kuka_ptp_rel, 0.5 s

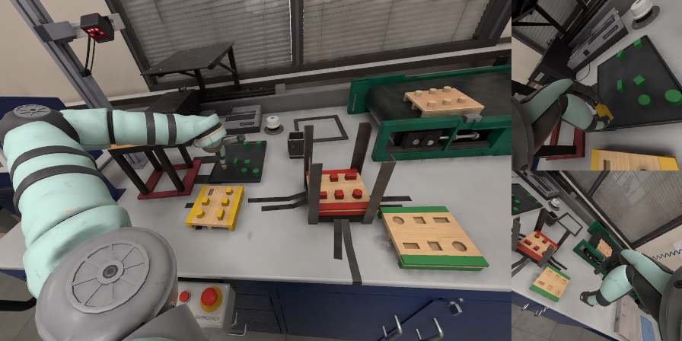R joints 118 52 -46 93 131 -120 81, 493 -56 422, 0 0 -100, 86 50 0, 26, tips 13 13 104, 13 66 105, 5 36 62. L joints 88 115 -96 115 -143 77 -103, 420 567 91, 0 1 -100, -42 -91 -1, 23, tips 13 -22 104, 20 -58 105, 5 -58 105. Torso joints 175. Base. Head 46 33. Camera 169 65 498, 46 60 -65, 70 -70 -15

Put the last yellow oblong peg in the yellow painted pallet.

R: PTP_REL {A1 -0.28, A2 -0.27, A3 0.02, A4 -0.43, A5 -0.32, A6 0.08, A7 -0.39}
R: GRIP(26.5)
L: PTP_REL {A1 -1.40, A2 19.11, A3 -9.34, A4 13.52, A5 3.14, A6 -30.29, A7 -13.79}
L: GRIP(8.5)
